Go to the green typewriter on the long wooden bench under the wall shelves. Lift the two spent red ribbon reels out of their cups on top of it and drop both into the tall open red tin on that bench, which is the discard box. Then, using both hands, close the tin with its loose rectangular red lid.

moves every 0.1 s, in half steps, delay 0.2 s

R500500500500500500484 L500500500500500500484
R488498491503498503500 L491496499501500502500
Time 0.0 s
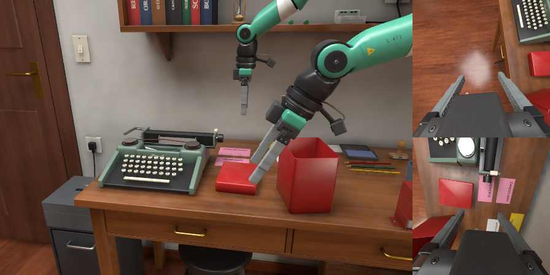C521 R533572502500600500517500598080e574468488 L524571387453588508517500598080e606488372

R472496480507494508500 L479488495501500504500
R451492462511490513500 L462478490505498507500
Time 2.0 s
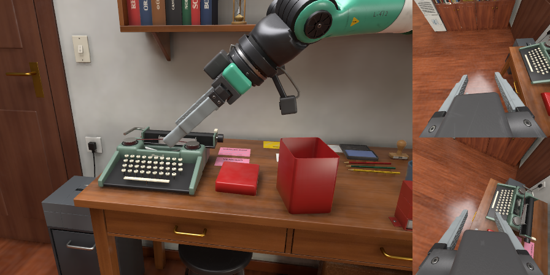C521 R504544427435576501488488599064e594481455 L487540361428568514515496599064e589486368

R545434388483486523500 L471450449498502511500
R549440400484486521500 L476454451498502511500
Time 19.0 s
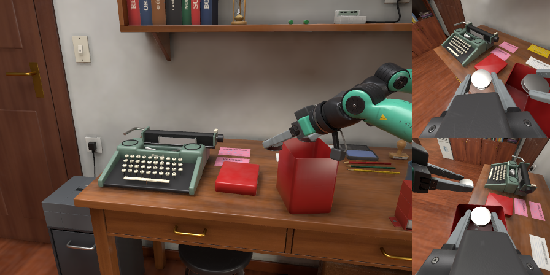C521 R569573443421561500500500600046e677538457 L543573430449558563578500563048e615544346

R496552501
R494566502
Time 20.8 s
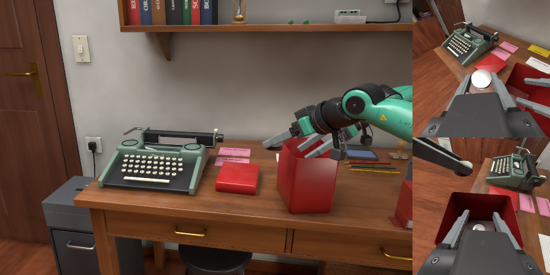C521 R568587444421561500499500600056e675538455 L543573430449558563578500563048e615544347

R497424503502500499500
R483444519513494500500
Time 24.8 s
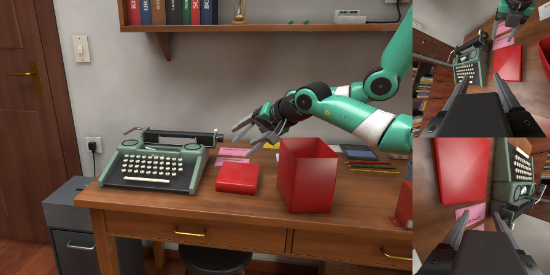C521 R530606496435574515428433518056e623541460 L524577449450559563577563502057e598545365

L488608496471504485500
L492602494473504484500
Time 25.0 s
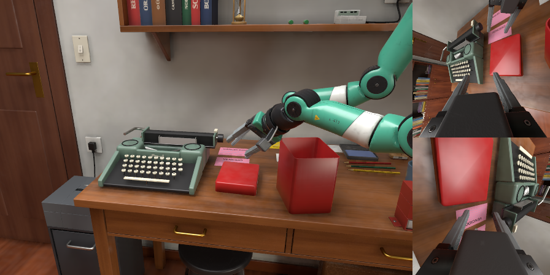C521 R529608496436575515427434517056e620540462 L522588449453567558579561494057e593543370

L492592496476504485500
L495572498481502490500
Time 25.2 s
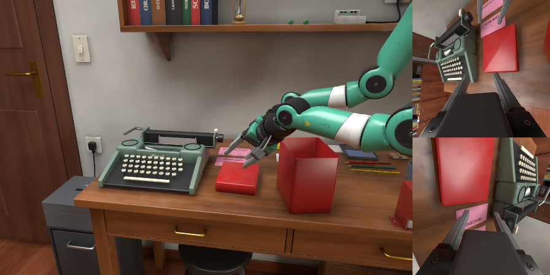C521 R529608496436575515427434517056e620540462 L521598448457574552582556488057e589542373

L495550498487502492500
L499526498
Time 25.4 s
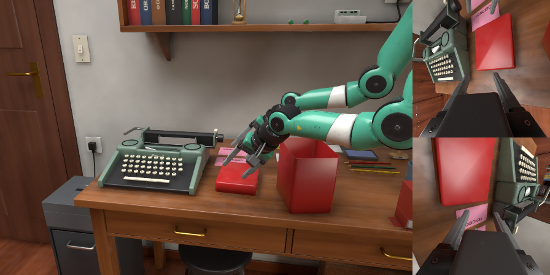C521 R529608496436575515427434517056e620540462 L520604448460578549583553484057e587541375

hold
L500502500498500501500
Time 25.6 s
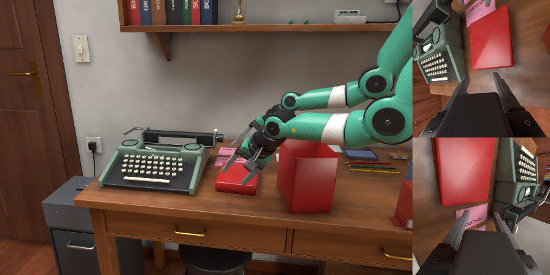C521 R529608496436575515427434517056e620540462 L520608448463580546585550482057e584539378

hold
L500500500
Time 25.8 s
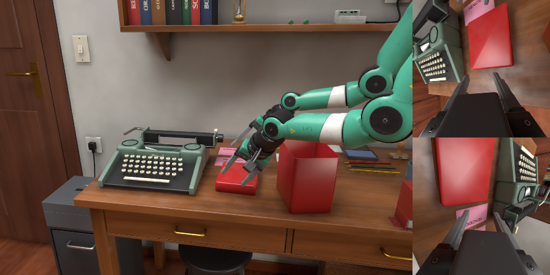C521 R529608496436575515427434517056e620540462 L520608448463581546585550482057e584539379

R500502500500500500460 L500502500500500500460
R500512500499500498460 L502512499499500498460
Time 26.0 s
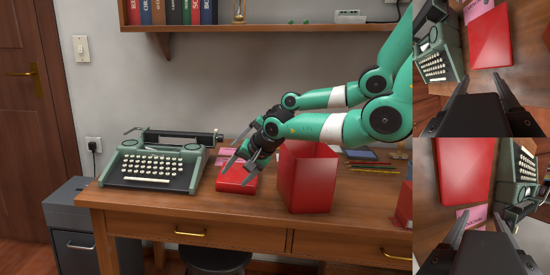C521 R529608496436575515427434517056e620540462 L520608448462581545584550481057e584539379

R502526499499500496460 L504526501499500498460
R504544499498500494460 L505544502499500498460
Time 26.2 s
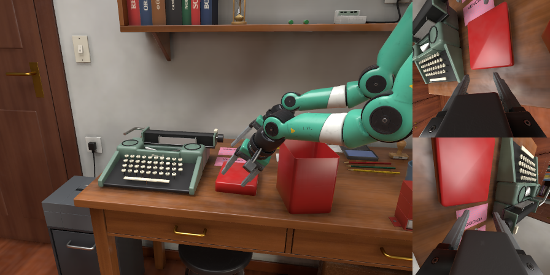C521 R529608496436575515426434517056e620540462 L520609448462581545585550481057e584539379

R505556496498500494462 L508554506500502500464
R504554494 L507554508
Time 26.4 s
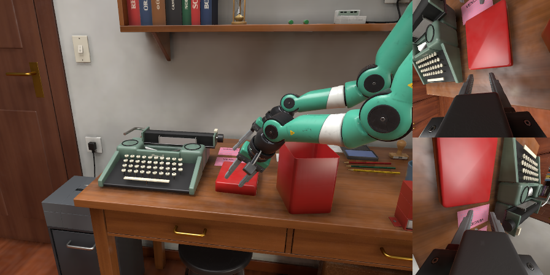C521 R529611496437576514426435517031e619539462 L520611448463581545585549481030e583539379

R503546490499500496500 L505544509
R500530487 L506530511
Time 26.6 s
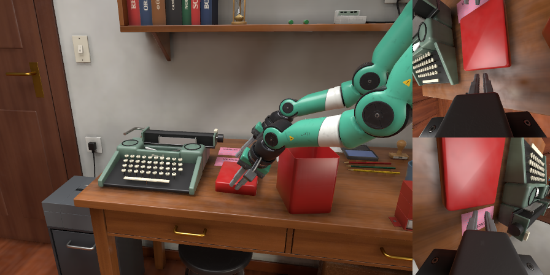C521 R529616496438577514425437517008e616538464 L521616448463581545585549481000e582538381

R497516486 L504516511499500498500
R497506486 L505506513
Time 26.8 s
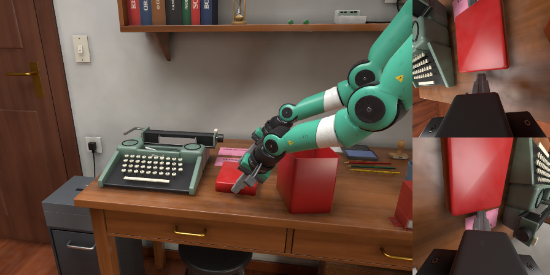C521 R529620495439578514424437517000e612536465 L521621450463581546585549480000e578535385

R498502488 L503502514
R498502488 L503500514
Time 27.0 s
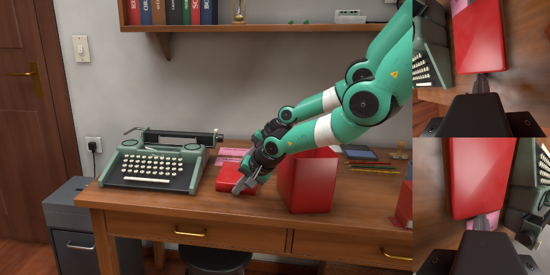C521 R529621494439578514424438518000e611535465 L522621450464581545585549480000e578534386

R497500486 L502496516
R498498484498500501500 L503490516
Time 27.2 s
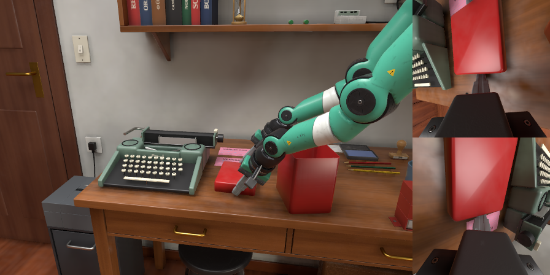C521 R529621494439578514424438517000e611536465 L522622450464582544585548480000e577533388

R502494482 L505484513
R506488475 L506476506
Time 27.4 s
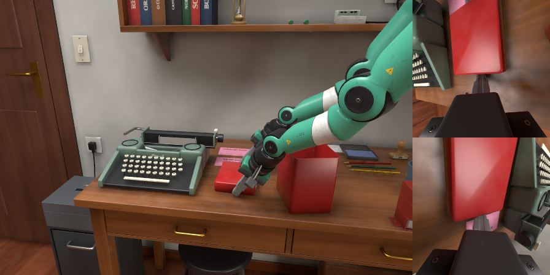C521 R529621494439578515424437517000e611536464 L522622450464582543585548480000e577533388

R510482469 L511470500
R509480465 L511470496
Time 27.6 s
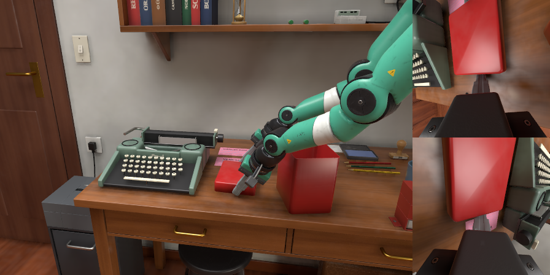C521 R529620493439578515424437517000e612536464 L522622450464583543585548480000e577534388

R510484467 L512472498
R505490473 L506480504
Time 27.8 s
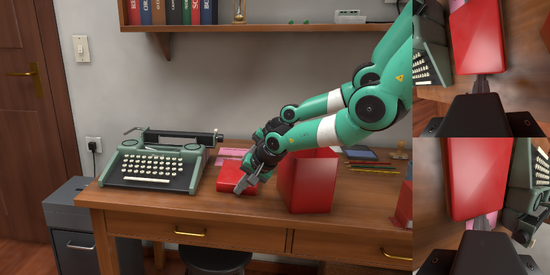C521 R530618492439578515424437517000e615538462 L523620448464583543585548480000e580536385

R503496480
L501490515
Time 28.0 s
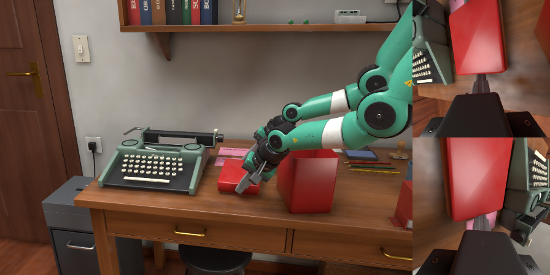C521 R531616490439578516424437517000e618539460 L524618447464583543585548480000e583538381

hold
hold
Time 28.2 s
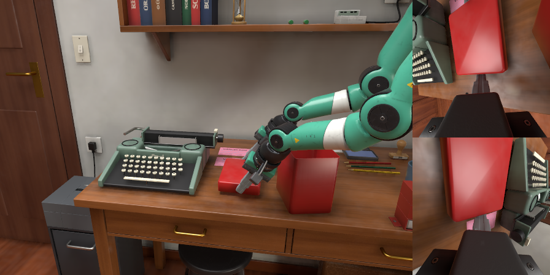C521 R531616489439578516424437517000e619540460 L524618446464583543585548480000e584539380

hold
R499498485 L500486517
R499488485e499484498 L500478517e499484503
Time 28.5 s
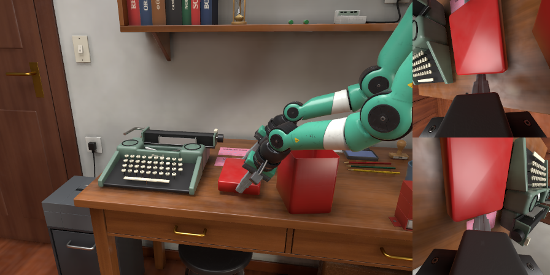C521 R531616489439578516424437517000e619540460 L524617446464583543585548480000e584539380

R499474485e499470498 L502464516e497468503
R499462485e499454498 L502452516e498452505
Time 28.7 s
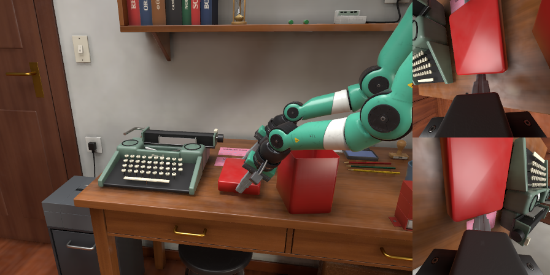C521 R531616489439578516424437517000e619540459 L524617446464583543585548480000e584539380

R500450487e501452497 L500440517e501450502
R500440487e507452495 L502430516e504450499
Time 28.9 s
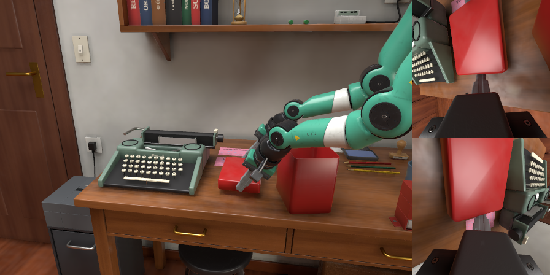C521 R531612489439578516424437517000e619536459 L524614446464583543585548480000e584535380

R500440487e507452495 L500430517e504450499
R499446485e503452497 L502436516e500450500
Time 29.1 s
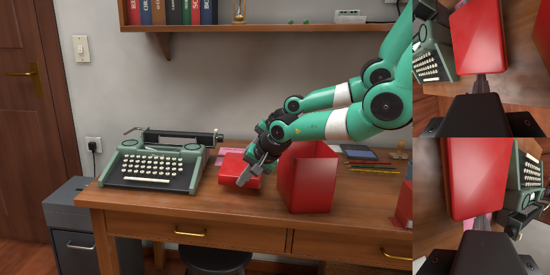C521 R531609489439578516424437517000e620534459 L524611446464583543585548480000e584533380

R499454485e499450498 L502444516e499448503
R499454485e499450498 L502444516e499448503
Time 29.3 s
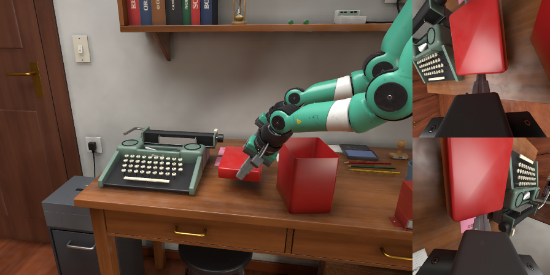C521 R531603490439578516424437517000e620529459 L524605446463583543585548480000e585528379

R499452485e499450498 L502444516e499448503
R499454485e499450498 L500444517e497448503
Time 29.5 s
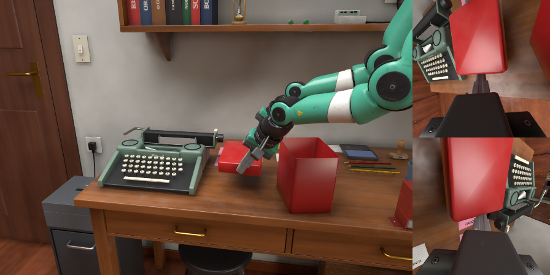C521 R531598489439578516424437517000e620523459 L524599446464583543585548480000e585522379

R499454485e501450497 L502442516e499448503
R499452485e501450497 L500440517e499448503
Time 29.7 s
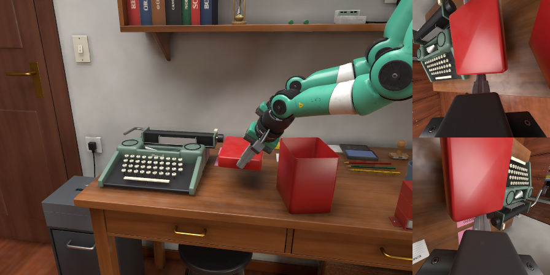C521 R531593489439578516424437517000e620518459 L524595446463583543585548480000e585517379

R500452487e499450498 L502442516e499448503
R500452487e499450498 L502444516e498448505
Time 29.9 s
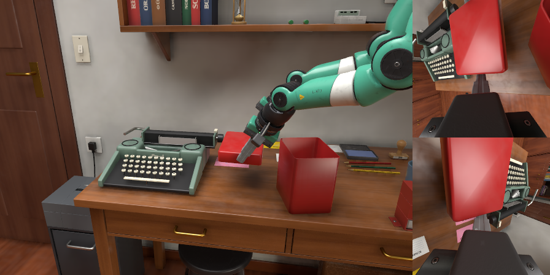C521 R531589489439578516424437517000e620514459 L524590446463583543585548480000e585513379

R500454487e499450498 L502444516e498448505
R499452485e499450498 L500444517e498448505
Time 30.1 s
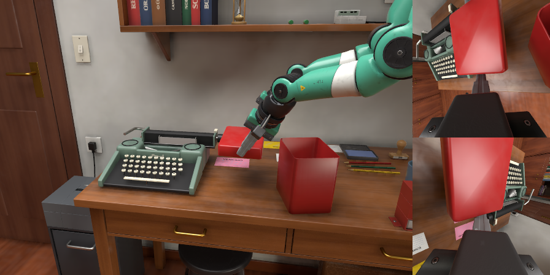C521 R531584489439578516424437517000e620509459 L524586446463583543585548480000e585508379

R499452485e499450498 L500442517e499448503
R499452485e499450498 L502444516e499448503
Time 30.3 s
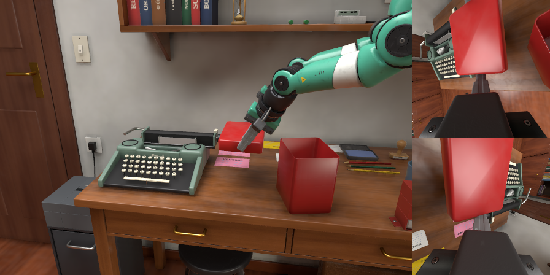C521 R531581489439578515424437517000e620507459 L524582446464583543585548480000e585506379

R499454485e499450498 L502442516e499448503
R499452485e499450498 L502442516e499448503
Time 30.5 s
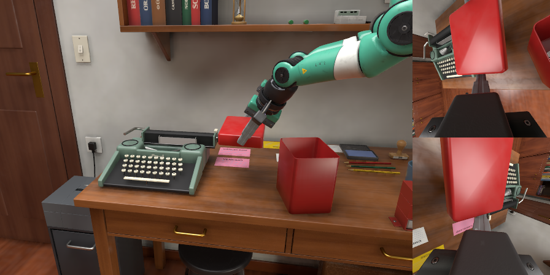C521 R531575489439578516424437517000e620500459 L524577446464583543585548480000e585499379

R499456485e497448499 L500446517e498448505
R500462487e494448500 L500454517e494446508
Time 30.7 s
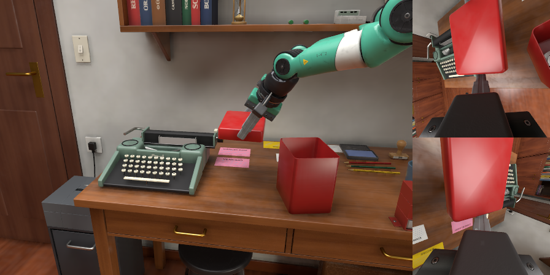C521 R531572489439578516424437517000e620498459 L524574446464583543585548480000e585497379

R500476487e494458500 L502466516e494456508
hold
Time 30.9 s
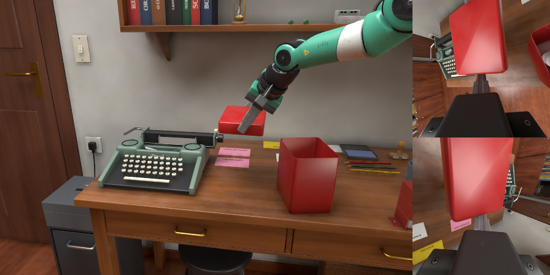C521 R531568489439578516424437517000e620494459 L524569446464583543585548480000e585493379

R499498485 L502488516
hold
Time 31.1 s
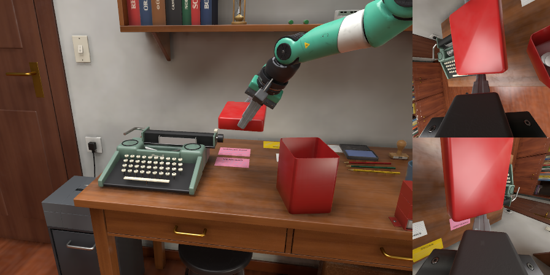C521 R531565490439578516424437517000e620489459 L524566446464583543585548480000e584488380

hold
hold
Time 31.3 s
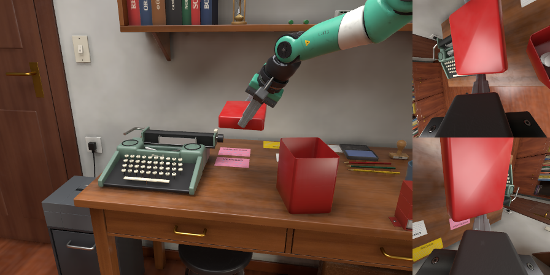C521 R531564489439578515424437517000e619488460 L524566446464583543585548480000e584487380

hold
R505504483 L507492513
R512506479496496499500 L515494507506500500500
R523508470496494499500 L532498499506498500500
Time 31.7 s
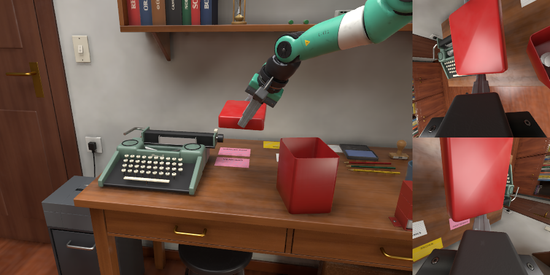C521 R531564489439578516424437517000e619488460 L524566446464583543585548480000e584487380

R534508465496492499500 L544500493506496500500
R548510455497490499500 L560500483504494501500
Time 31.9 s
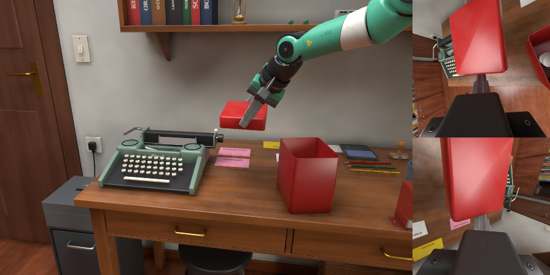C521 R532565489439578515424437517000e620489459 L526566445463583543586548481000e585488379

R559512450497488499500 L570500477504492501500
R565512443497486499500 L581500471506490500500
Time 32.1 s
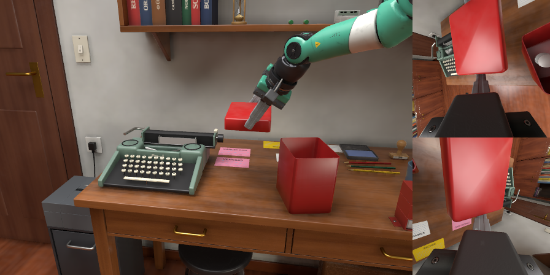C521 R535565487439578514424437516000e623490458 L530567443463583542586548482000e588489376

R569510442495486498500 L585500470506490500500
R570508439495484498500 L587500469506490498500
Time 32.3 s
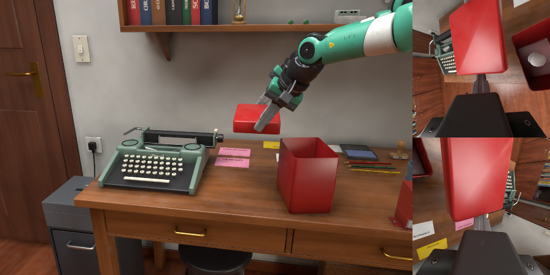C521 R541566483439578512423438513000e628491456 L536567440461583540586548485000e593491372

R570510441495486498500 L587500469506488498500
R570512441497486497500 L585500470506488498500
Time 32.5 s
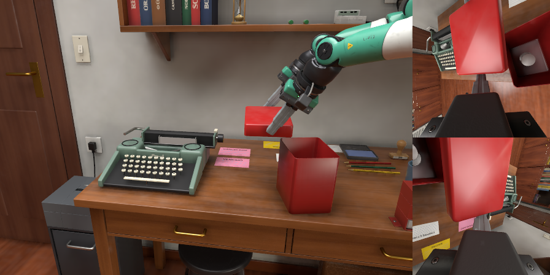C521 R547566479439579509422438510000e635493453 L544568435460583539587548488000e599493366

R569514442496486495500 L583502471506490498500
R565516443496486495500 L580504474507492495500
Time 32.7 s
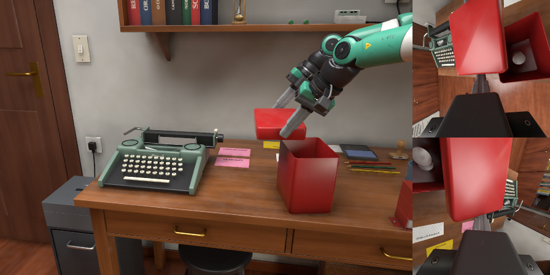C521 R552567475439579507421438507000e641493451 L552569431459583537588547492000e603493361

R562518446494486496500 L572506477507492495500
R554518453494488496500 L562506482507492495500
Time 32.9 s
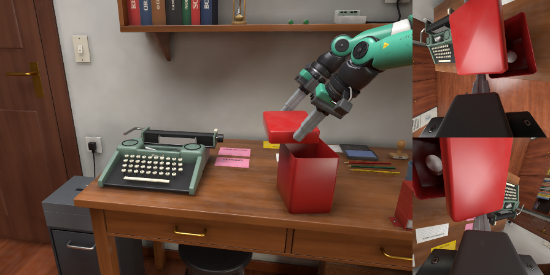C521 R558568471440580505420440504000e646493449 L559570427458584535588546495000e606493355

R545516461 L550504491506494498500
R532510470497494497500 L535502498
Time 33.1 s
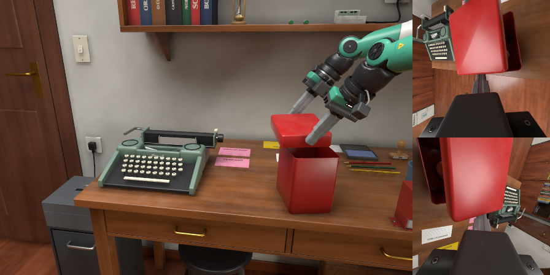C521 R564570466441580501420441501000e652493446 L567571423458584533589545499000e607493349

R523508475 L523498505506500498500
R515506482 L512496511
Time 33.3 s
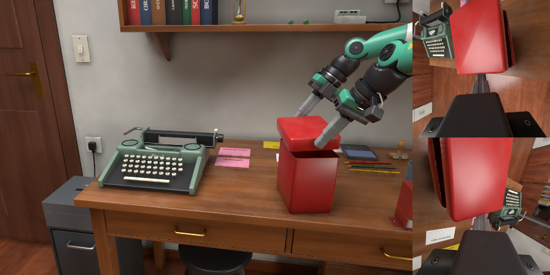C521 R567571464441581501419441500000e655493446 L571572421458585532590545500000e606493347

hold
hold
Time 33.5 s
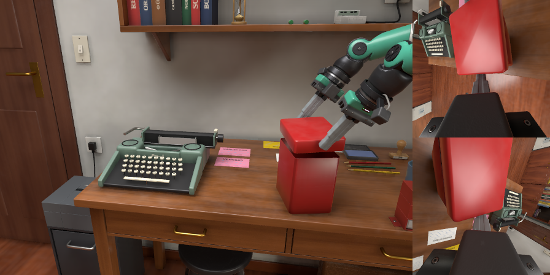C521 R568571464441581500419441499000e655493445 L572572420458585532590544500000e606493347

hold
R501510491498496494500 L497502522509500497500
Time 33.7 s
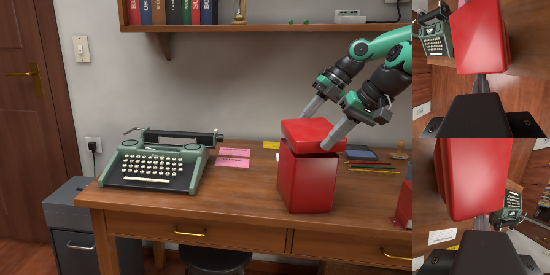C521 R569571464441581500419441499000e656493445 L572572420459585532590544500000e606493346

R497516492501496491500 L496512525511500494500
R497522492 L494516525
R502522489 L497514522
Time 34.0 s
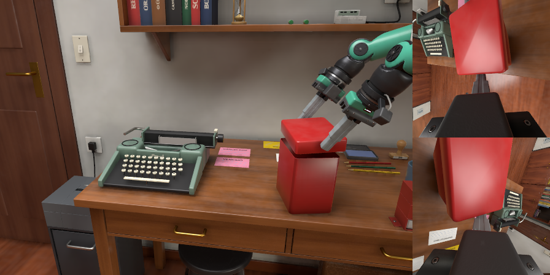C521 R569572464442581500419442499000e655493445 L572573420459585532590543501000e606493347

R507518489 L500506523
R508512493 L502502525
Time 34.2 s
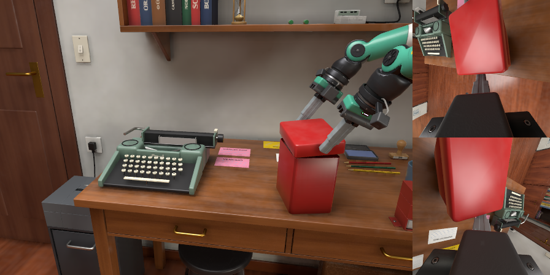C521 R568573464444583501417444497000e654493446 L572575420461586533591541502000e606493348

R511508496 L506496530
R515508499 L507494532
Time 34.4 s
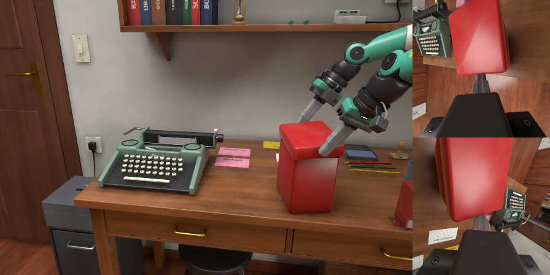C521 R568575464444583501417444497000e653493447 L572577420461586533591541502000e606493349

R514510497494498500500 L506494530505502502500
R513514493492498503500 L503496527504502505500
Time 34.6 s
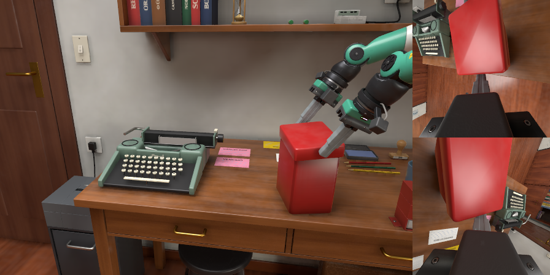C521 R568575465444583501417444497000e653493446 L573577421461586533591541502000e606493350

R509518490489498504500 L502500525503502508500
R509522488489500506500 L502502523501502508500
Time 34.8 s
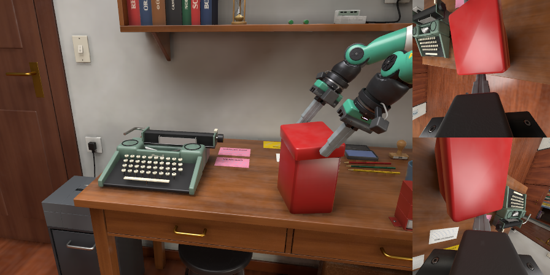C521 R569576465443582501418444497000e653493446 L573578422460586533591541502000e606493350

R507526489489500506500 L500504523501502508500
R506528487491498505500 L499508522500504506500
